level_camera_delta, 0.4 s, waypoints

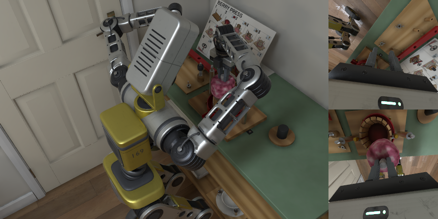R 157 941 1068, 0 100 0, 65 0 -76, 20. L -25 977 1309, 0 100 0, 48 0 88, 32. Base. Camera 1198, -7 72 69, 100 9 0

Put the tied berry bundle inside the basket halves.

R530513546501518500480 L500500500500501500500 B500500500
